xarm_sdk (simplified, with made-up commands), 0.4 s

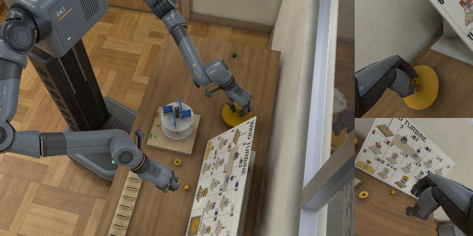R 610 -248 154, 3 1 -100, 98 18 3, 39, tips 17 19 123, 26 75 125, 6 74 124, -13 40 66. L 666 189 49, 3 0 -100, -99 -10 -3, 13, tips 17 -33 123, 25 -64 124, 6 -61 124, -13 -40 60. Base. Camera 904 -566 1337, -29 40 -87, 84 55 -2
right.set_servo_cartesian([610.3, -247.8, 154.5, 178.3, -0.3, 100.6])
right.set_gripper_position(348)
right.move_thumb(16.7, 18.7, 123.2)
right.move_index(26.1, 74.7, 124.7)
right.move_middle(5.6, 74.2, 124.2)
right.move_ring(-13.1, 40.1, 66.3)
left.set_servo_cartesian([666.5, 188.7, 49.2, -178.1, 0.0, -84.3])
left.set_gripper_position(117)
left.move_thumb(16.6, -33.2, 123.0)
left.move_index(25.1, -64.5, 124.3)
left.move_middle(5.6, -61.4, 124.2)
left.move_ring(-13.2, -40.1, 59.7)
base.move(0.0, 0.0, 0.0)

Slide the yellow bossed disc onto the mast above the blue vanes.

right.set_servo_cartesian([609.4, -247.8, 155.3, 178.3, -0.2, 100.6])
right.move_thumb(16.8, 18.7, 123.2)
right.move_index(25.9, 74.8, 124.7)
right.move_middle(5.6, 74.3, 124.2)
right.move_ring(-13.3, 40.3, 66.1)
left.set_servo_cartesian([631.9, 163.2, 132.3, -178.4, -0.2, -97.1])
left.set_gripper_position(0)
left.move_thumb(21.0, -61.7, 110.2)
left.move_index(24.2, -48.3, 118.6)
left.move_middle(5.6, -46.3, 117.3)
left.move_ring(-13.2, -41.0, 57.4)
base.move(-0.1, 0.0, 0.0)
